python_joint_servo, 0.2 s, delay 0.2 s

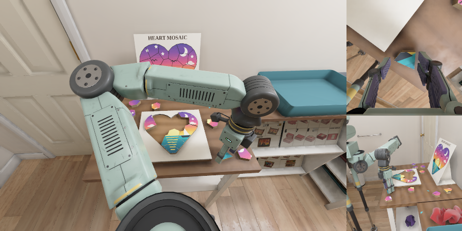R joints -31 108 72 136 65 89 -146, 454 -207 888, 0 1 -100, 61 -79 0, 57. Torso joints 586. Base. Head -5 46. Camera 236 -7 1316, 69 -6 -72, -9 -100 0
arm.servo_j([-0.538, 1.888, 1.258, 2.374, 1.128, 1.555, -2.543])
arm.gripper.move(0.057)
torso.move(0.586)
base.move(0.000, 0.000, 0.000)
head.move(-0.091, 0.800)

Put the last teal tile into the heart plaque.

arm.servo_j([-0.538, 1.881, 1.281, 2.386, 1.152, 1.538, -2.547])
head.move(-0.093, 0.800)
